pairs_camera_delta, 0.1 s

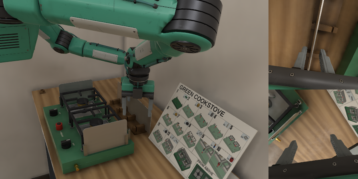R 10 83 925, -3 91 42, 100 6 -4, 80. L -11 45 1336, -3 91 42, -89 17 -41, 30. Base. Camera 717, 3 -91 -42

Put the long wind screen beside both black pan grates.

L: position x=-1 y=+2 z=+1 rotation rx=+0.1 ry=-0.1 rz=-0.1 | base forward=+0 left=+0 turn_left=+0.0
